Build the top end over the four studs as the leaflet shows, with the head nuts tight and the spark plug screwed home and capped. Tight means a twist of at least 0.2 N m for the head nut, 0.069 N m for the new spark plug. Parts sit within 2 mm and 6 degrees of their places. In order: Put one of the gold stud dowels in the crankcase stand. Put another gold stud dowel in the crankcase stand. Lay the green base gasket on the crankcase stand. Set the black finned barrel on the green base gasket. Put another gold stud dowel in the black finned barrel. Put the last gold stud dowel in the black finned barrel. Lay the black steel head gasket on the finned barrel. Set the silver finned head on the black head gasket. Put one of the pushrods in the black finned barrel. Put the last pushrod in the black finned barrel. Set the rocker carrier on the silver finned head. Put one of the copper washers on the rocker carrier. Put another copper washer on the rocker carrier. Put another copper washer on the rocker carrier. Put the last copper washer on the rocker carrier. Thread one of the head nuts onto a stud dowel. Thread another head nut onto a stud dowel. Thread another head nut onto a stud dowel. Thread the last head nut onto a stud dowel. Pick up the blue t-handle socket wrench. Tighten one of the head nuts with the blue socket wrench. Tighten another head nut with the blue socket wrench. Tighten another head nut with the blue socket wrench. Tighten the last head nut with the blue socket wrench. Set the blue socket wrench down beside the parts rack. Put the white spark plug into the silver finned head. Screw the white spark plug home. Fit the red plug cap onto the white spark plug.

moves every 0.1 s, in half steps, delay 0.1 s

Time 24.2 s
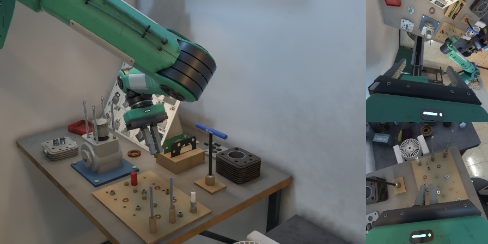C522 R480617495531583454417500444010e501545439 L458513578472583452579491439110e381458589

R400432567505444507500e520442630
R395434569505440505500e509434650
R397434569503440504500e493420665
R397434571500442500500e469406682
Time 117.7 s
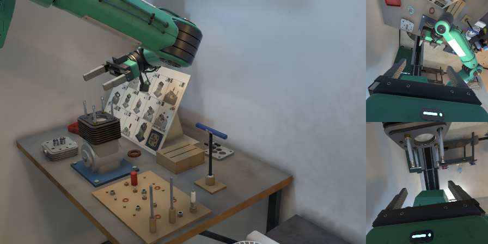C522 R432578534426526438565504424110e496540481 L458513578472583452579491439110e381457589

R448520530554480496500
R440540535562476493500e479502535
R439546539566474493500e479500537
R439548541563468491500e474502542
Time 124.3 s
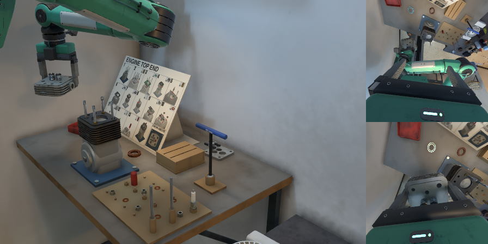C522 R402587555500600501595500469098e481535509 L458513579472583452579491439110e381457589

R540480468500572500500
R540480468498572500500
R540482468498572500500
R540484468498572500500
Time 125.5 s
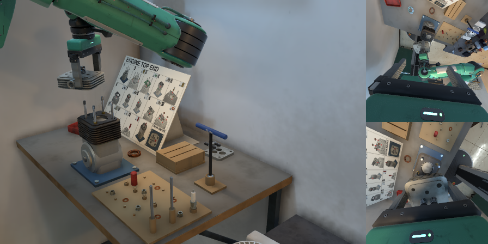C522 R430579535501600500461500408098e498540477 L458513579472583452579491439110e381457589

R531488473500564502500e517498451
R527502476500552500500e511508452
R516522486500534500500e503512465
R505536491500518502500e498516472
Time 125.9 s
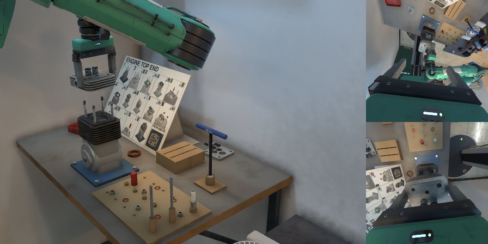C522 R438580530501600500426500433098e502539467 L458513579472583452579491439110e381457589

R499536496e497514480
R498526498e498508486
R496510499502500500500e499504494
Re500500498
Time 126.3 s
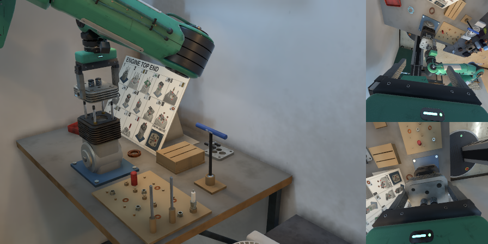C522 R438588529500600499422500437098e501542463 L458513579472583452579491439110e381457589

hold
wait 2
R496492501502500502500
hold
hold
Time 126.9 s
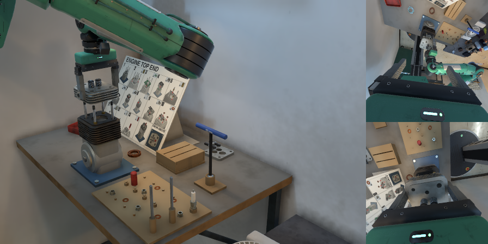C522 R438588529500600500422500437098e501542462 L458513579472583452579491439110e381457589

hold
hold
hold
R494492501
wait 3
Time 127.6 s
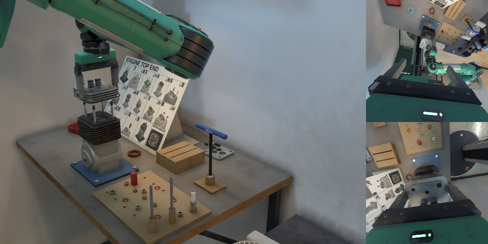C522 R438588529500600500422500437098e501542462 L458513579472583452579491439110e381457589

R496494501
R498498498
R498500498
R498500498
R496498501500502500500
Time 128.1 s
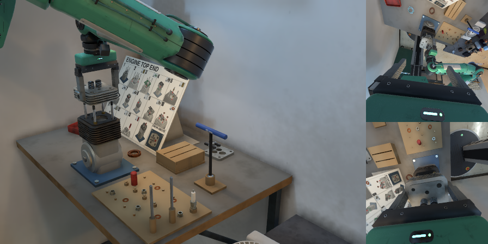C522 R438589529500600500422500437098e501542462 L458513579472583452579491439110e381457589

R496498501
R496500501
R496502499
R496500499
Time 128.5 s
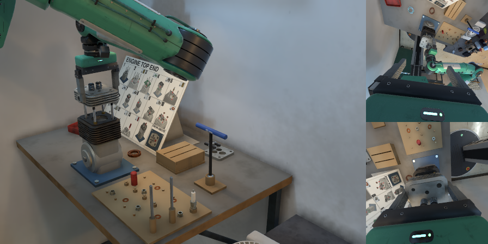C522 R438591529501600499422500438098e500543462 L458513579472583452579491439110e381457589

R496500499
hold
R498494498
hold
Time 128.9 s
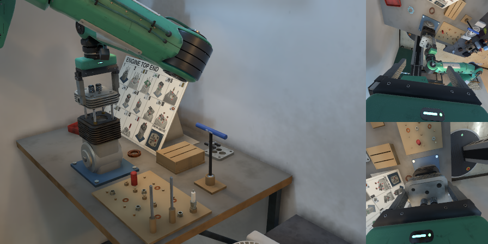C522 R438592529501600499422500438098e500544462 L458513579472583452579491439110e381457589

hold
hold
R496504501
R496514499
R498524498
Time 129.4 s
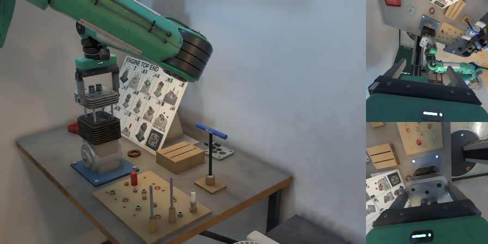C522 R438593529501600499422500438098e500544461 L458513579472583452579491439110e381457589

R498530500
R498528498
R496518499
R498506500
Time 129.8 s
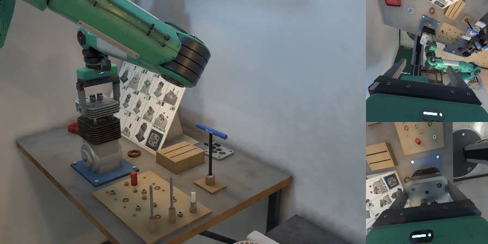C522 R438600529500600499422500438098e499546460 L458513579472583452579491439110e381457589

hold
hold
R496492499
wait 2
R498494498
R498496498
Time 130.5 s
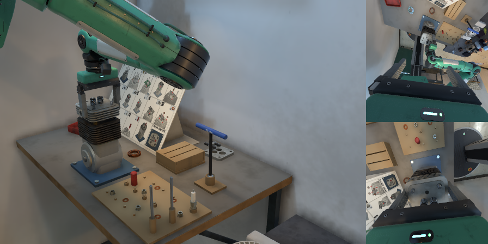C522 R438602529501600500422500438098e499547459 L458513579472583452579491439110e381457589

R498500498
R498504498
R498506498
R498504498
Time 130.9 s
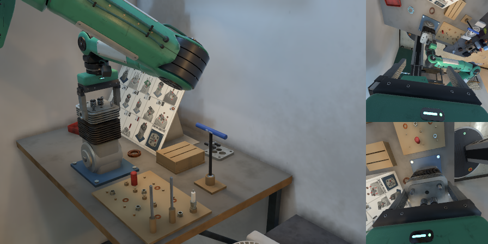C522 R438604529500600500422500438098e498547459 L458513579472583452579491439110e381457589

R498502500
hold
hold
hold
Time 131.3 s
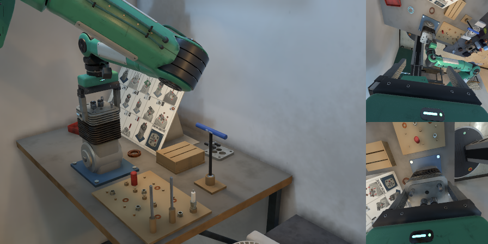C522 R438605529500600500422500438098e498548458 L458513578472583452579491439110e381457589

R498492500502500500500
hold
hold
hold
R496498501500500500514
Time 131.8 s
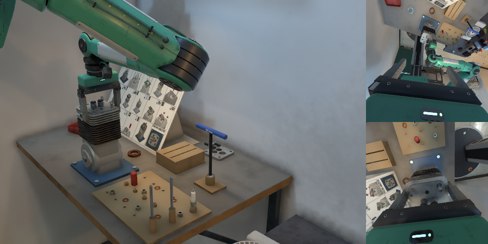C522 R438605529500600500422500438098e498548458 L458513579472583452579491439110e381457589

hold
hold
R498500498
hold
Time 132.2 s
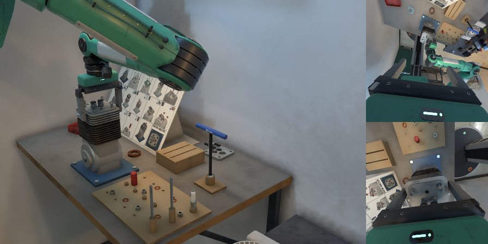C522 R438604529500600500422500438110e498548459 L458513579472583452579491439110e381457589

hold
R498496498
R498488500500500498500
R498476500
R499462494
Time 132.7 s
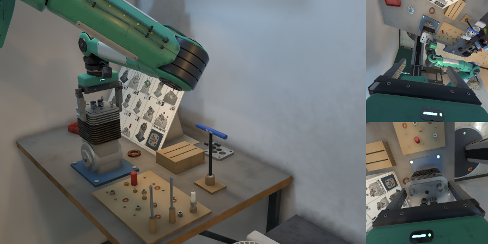C522 R438604529500600500422500438110e498548459 L458513578472583452579491439110e381457589

R506456483
R523474462
R542498442
R561514419
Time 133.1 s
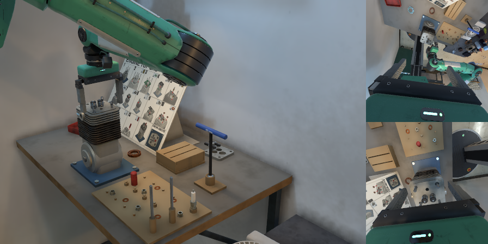C522 R442597524501600500422500438110e502542450 L458513579472583452579491439110e381457589

R575520405500500500460
R580522398500500500460
R579522398500500500460
R577518398500500500460
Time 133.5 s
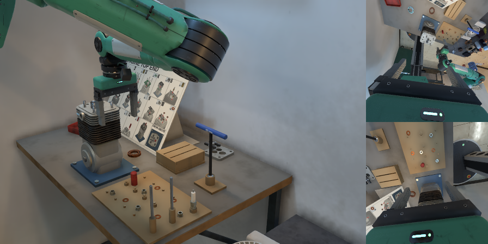C522 R457601506500600500422500438082e506533428 L458513578472583452579491439110e381457589

R575516399500500500460
R576516396500500500479
R578518392
R576518394
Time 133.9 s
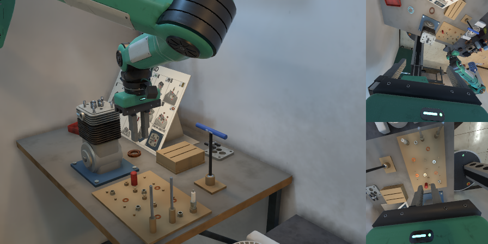C522 R474605484500600500422500437021e504515403 L458513579472583452579491439110e381458589

R571518401
R557518419
R540518442
R522522469
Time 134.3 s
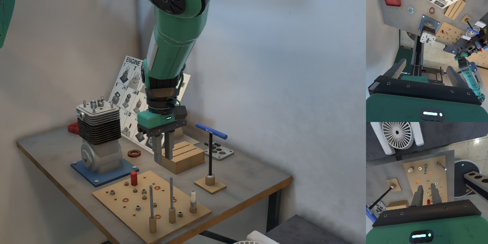C522 R490610461500600500422500437021e499497388 L458513578472583452579491439110e381458589

R507526489
R498518498
hold
hold
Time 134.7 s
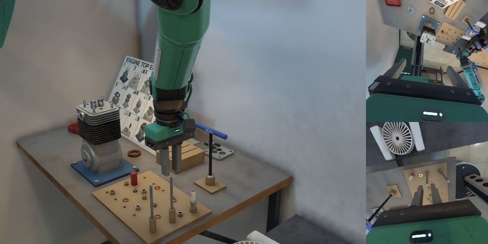C522 R492615458500600500422500437021e499498389 L458513579472583452579491439110e381458589

hold
hold
hold
R498506500
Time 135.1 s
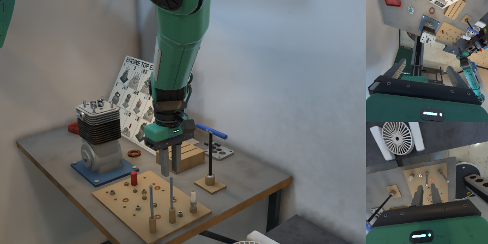C522 R492615458500600500422500438021e499498389 L458513579472583452579491439110e381458589

R498514498
R500520498
R500522498
R498522498
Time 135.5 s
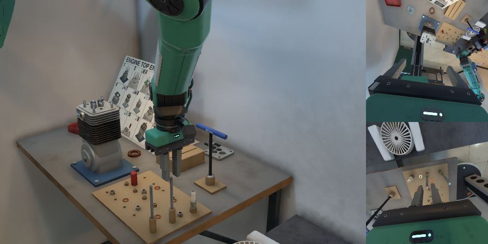C522 R493618458500600500422500437021e499500389 L458513579472583452579491439110e381458589

R496518499
hold
hold
R498498500
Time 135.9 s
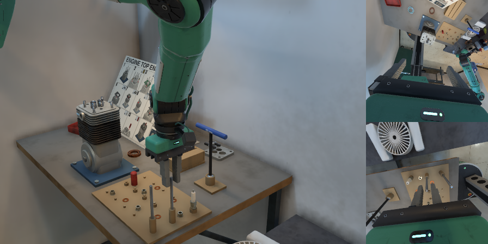C522 R492622458500600500422500437021e500503391 L458513579472583452579491439110e381458589

R498498500500498498486
hold
R496498499500500500500
hold
hold
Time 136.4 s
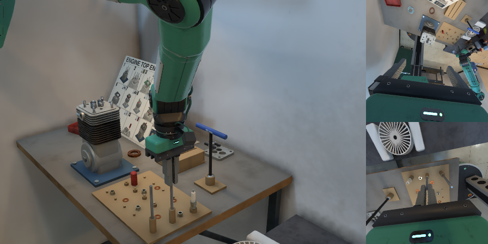C522 R492622458500600500422500437006e500503391 L458513579472583452579491439110e381458589

hold
R498486500
R498470500
R498446500
R494428503
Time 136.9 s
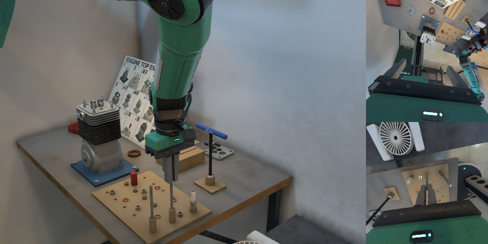C522 R492618458500600500422500437006e499499389 L458513579472583452579491439110e381458589

R482428517
R467440535
R448446560
R435446580
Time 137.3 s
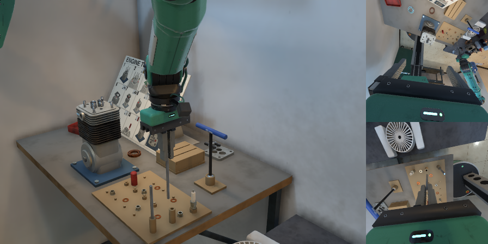C522 R489605462501600500422501437006e498495387 L458513578472583452579491439110e381458589

R426444591e528564555
R422442594e533570574
R418440594e534574594
R416440595
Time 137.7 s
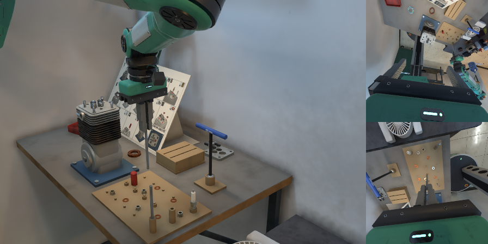C522 R474593481501600500422501437006e503507398 L458513579472583452579491439110e381458589

R418440594
R418438594
R420438592
R420438592
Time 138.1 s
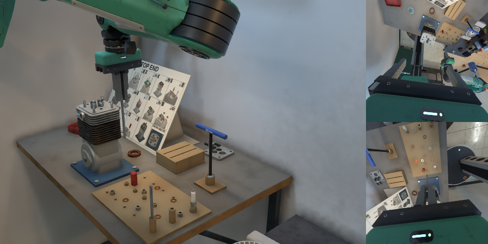C522 R457580501501600500422500437006e509523425 L458513579472583452579491439110e381457589

R422436592e491526667
R420434594e494482671
R422434592e491438667
R427438585e486418647
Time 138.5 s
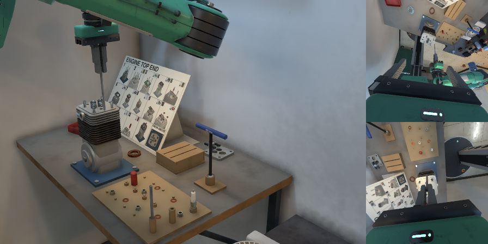C522 R441566522500600500422500437006e508528461 L458513579472583452579491439110e381457589

R437462571e477444612
R447490556500500502500e471484579
R465528537
R481554521
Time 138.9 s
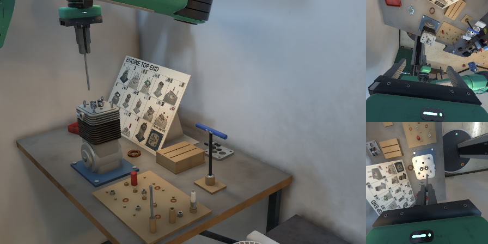C522 R427558538501600499422500437006e503517488 L458513579472583452579491439110e381457589

R493552507
R496536501
R498516500
hold
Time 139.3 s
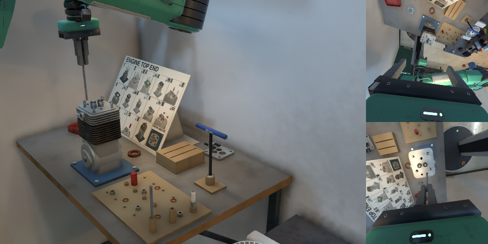C522 R425568541500600500422500437006e501523489 L458513579472583452579491439110e381457589

hold
hold
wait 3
R497500496
R497504494
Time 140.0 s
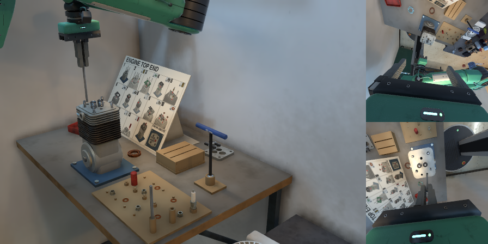C522 R425569541500600500422500437006e501523489 L458513579472583452579491439110e381457589

R497508494
R499510496
R500510498
R498508500
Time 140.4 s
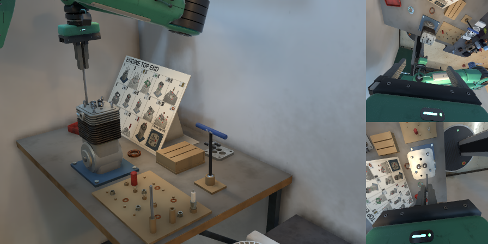C522 R425571540500600500422500437006e501524488 L458513579472583452579491439110e381457589

R496506501
hold
hold
hold
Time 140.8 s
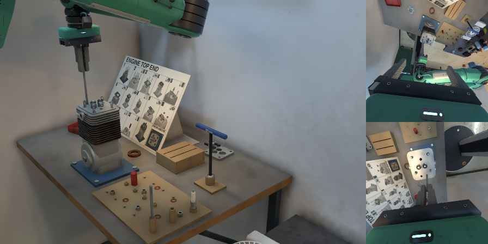C522 R425572540500600500422500437006e501525488 L458513579472583452579491439110e381457589

R498508498
R495520497
R495530497
R497538496
